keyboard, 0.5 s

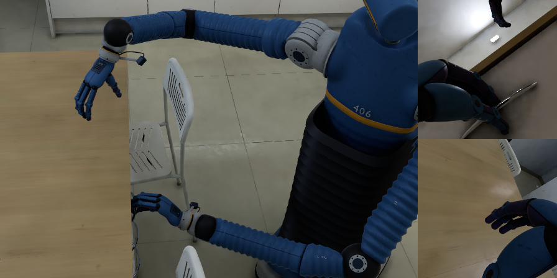R -274 1132 1336, 0 100 0, -62 0 -79, 116, tips 15 -27 139, 23 111 142, 6 111 142, -11 111 137. L -164 1383 1130, -94 31 13, 30 95 -4, 19, tips 15 -25 144, 23 -59 142, 6 -58 142, -10 -59 137. Camera 1431, 4 69 73, 100 -5 0

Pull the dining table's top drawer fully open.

L> f1 x12 thumb 0 -7 0 index 0 7 0 middle 0 8 -1 ring 0 7 0
